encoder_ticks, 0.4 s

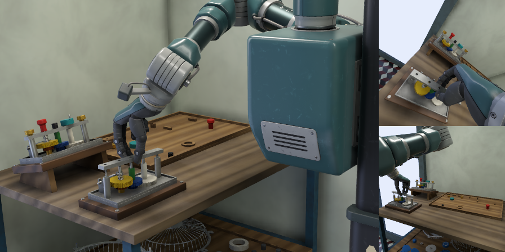R joints 107 17 -110 123 -121 83 -65, 447 61 96, 2 0 -100, 100 -5 2, 13, tips 15 30 124, 24 58 126, 7 59 125, -10 43 56, -22 42 51. Torso joints 630. Camera -471 956 518, 62 -74 -27, -77 -64 -3
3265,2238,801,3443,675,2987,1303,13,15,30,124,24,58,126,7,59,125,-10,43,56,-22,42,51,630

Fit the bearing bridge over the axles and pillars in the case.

3266,2227,797,3438,677,2996,1300,0,17,44,120,23,51,124,6,54,123,-10,43,55,-22,42,51,630
